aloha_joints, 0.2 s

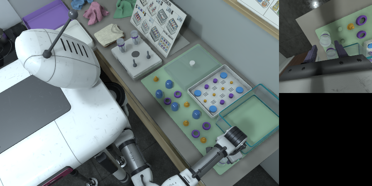R joints 105 86 -88 109 86 -93 13, 542 -366 143, 0 -1 -100, 15 99 0, 58. Torso joints 663. Base. Camera 175 -487 1261, 19 47 -86, 83 -55 -12
[1.835, 1.499, -1.539, 1.910, 1.508, -1.623, 0.224, 0.52, 0.663, 0.000, 0.000, 0.000]

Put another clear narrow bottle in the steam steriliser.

[1.839, 1.470, -1.570, 1.912, 1.471, -1.603, 0.223, 0.52, 0.663, 0.000, 0.000, 0.000]
